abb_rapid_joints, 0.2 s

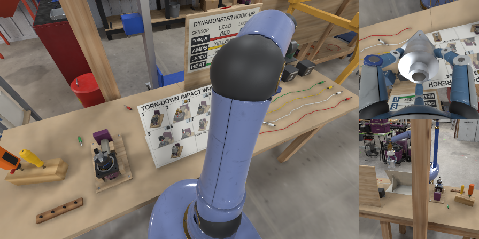R joints 10 14 -45 95 10 74 -105, 342 -314 291, 0 -1 -100, 67 74 0, 68, tips 0 -42 146, 36 21 146, -36 22 146. Torso joints 593. Base. Camera 11 121 733, 59 -25 -77, -39 -92 0
MoveAbsJ [9.9,14.3,-45.5,95.4,10.4,74.0,-105.3], vmax, fine, tool0;
g_MoveTo 67.8;
Set_thumb [0.0,-42.4,146.2];
Set_index [35.6,20.7,146.2];
Set_middle [-36.2,21.5,146.3];
Set_torso [592.7];
Set_base [0.0,0.0,0.0];

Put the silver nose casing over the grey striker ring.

MoveAbsJ [-0.4,3.5,-43.7,105.6,2.5,72.0,-88.5], vmax, fine, tool0;
g_MoveTo 52.9;
Set_thumb [0.0,-14.6,137.6];
Set_index [1.9,1.2,130.9];
Set_middle [-2.1,0.6,131.3];
Set_base [0.0,-0.2,0.0];
